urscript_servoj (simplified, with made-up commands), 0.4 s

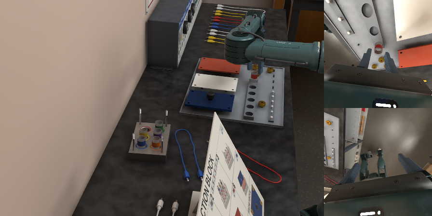R joints 107 40 -70 106 -67 115 -107, 382 -165 327, 0 0 -100, 0 -100 0, 110. L joints 84 53 -90 95 91 -75 159, 504 236 76, 9 -19 -98, 89 45 -1, 37. Torso joints 406. Base. Camera -882 1143 889, 79 -31 -52, -35 -94 2
right: servoj([1.8703, 0.7061, -1.2245, 1.8443, -1.1709, 2.0097, -1.8721])
right: rq_move(0)
left: servoj([1.4722, 0.9198, -1.5666, 1.6658, 1.5832, -1.3102, 2.7755])
left: rq_move(169)
set_torso([0.406])
set_base([0.000, 0.000, 0.0000])

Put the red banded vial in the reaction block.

left: servoj([1.4357, 0.9144, -1.5758, 1.6561, 1.5580, -1.2732, 2.7709])
set_base([0.000, 0.000, -0.0002])
